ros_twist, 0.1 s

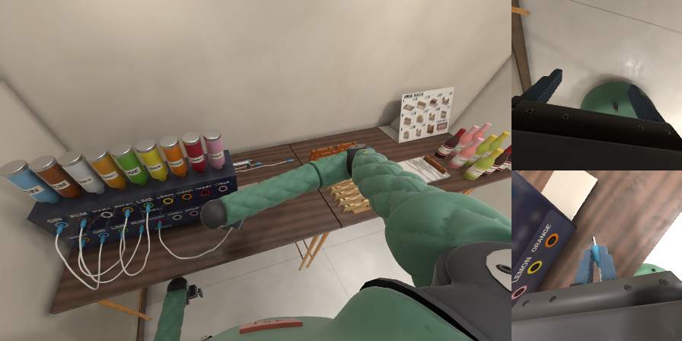R 541 -65 919, 36 -35 -86, -69 -73 0, 13. L 439 243 429, 0 0 -100, 0 -100 0, 110. Base. Camera 137 -23 1612, 66 -19 -72, -28 -96 0

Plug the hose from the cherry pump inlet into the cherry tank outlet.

right_twist: {linear: {x: 0.028, y: 0.077, z: 0.062}, angular: {x: 0.03, y: -0.01, z: 0.61}}
right_gripper: {position: 0.000}
left_twist: {linear: {x: 0.000, y: 0.000, z: 0.000}, angular: {x: 0.00, y: 0.00, z: 0.00}}
left_gripper: {position: 0.110}
cmd_vel: {linear: {x: 0.000, y: 0.000}, angular: {z: 0.00}}
